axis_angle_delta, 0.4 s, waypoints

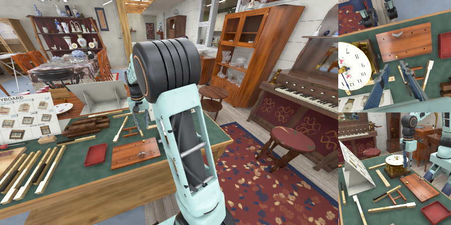R 521 65 157, 1 0 -100, 0 100 0, 34. Base. Camera 2 103 603, 76 -30 -58, -37 -93 0

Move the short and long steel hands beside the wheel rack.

position: -0.8 -5.6 4.0; rotation: 0.19 0.92 -0.35 0.2
base: 0.0 0.0 0.0
